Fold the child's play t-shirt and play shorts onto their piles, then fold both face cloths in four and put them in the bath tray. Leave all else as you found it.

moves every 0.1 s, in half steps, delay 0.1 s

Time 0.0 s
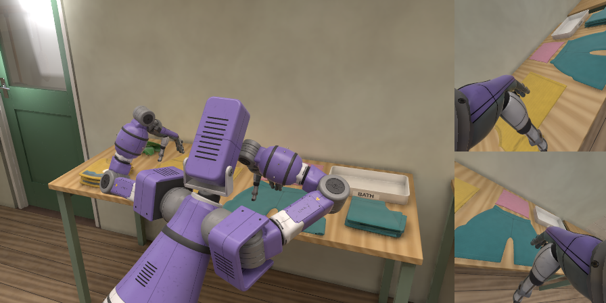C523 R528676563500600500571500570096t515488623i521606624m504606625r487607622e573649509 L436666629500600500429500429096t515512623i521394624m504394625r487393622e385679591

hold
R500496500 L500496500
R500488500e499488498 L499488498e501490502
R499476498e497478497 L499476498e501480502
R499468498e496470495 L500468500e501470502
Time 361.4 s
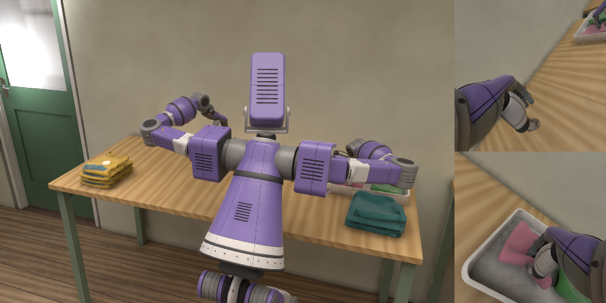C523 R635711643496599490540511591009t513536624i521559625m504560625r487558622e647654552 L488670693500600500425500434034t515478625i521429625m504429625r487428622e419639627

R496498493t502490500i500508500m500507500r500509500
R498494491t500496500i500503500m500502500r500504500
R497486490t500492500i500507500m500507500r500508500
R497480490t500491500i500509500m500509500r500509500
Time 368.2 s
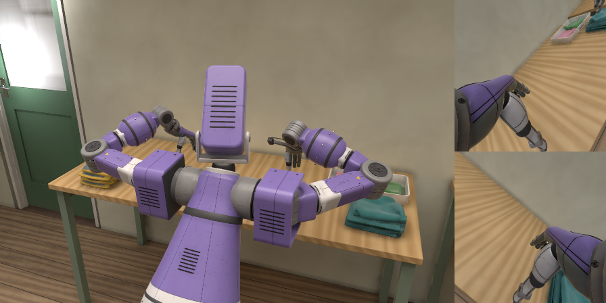C523 R555665583500600500525499597096t515487623i521604625m504606625r487607622e605639512 L454665627500600500430500428096t515512623i521395624m504394625r487393622e380638567

hold
hold
hold
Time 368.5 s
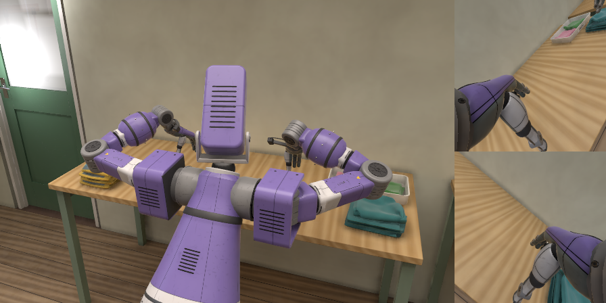C523 R555665583500600500525499597096t515487623i521604625m504606625r487607622e604639512 L454665627500600500430500428096t515512623i521395624m504394625r487393622e380638567

hold
hold
hold
hold
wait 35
done
